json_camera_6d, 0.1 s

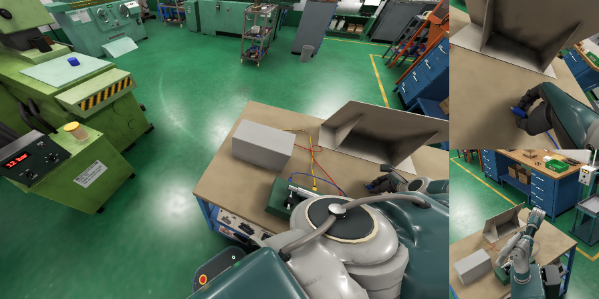R 627 163 629, -9 55 83, 74 -52 42, 18, tips 15 30 124, 24 62 126, 6 64 125, -10 40 66, -22 39 59. Base. Head -30 52. Camera 616, 0 -61 -79
{"arm": {"position": [0.627, 0.163, 0.629], "rotation": [-0.668, -0.652, 0.359, 0.739, -0.525, 0.422], "gripper": 0.018, "thumb": [0.015, 0.030, 0.124], "index": [0.024, 0.062, 0.126], "middle": [0.006, 0.064, 0.125], "ring": [-0.010, 0.040, 0.066], "little": [-0.022, 0.039, 0.059]}, "base": [0.000, 0.000, 0.000], "head": [-0.522, 0.909]}

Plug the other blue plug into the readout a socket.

{"arm": {"position": [0.626, 0.164, 0.629], "rotation": [-0.668, -0.653, 0.359, 0.739, -0.523, 0.424], "gripper": 0.008, "thumb": [0.015, 0.035, 0.124], "index": [0.024, 0.055, 0.125], "middle": [0.006, 0.059, 0.125], "ring": [-0.010, 0.040, 0.066], "little": [-0.021, 0.039, 0.059]}, "base": [0.000, 0.000, 0.000], "head": [-0.520, 0.908]}
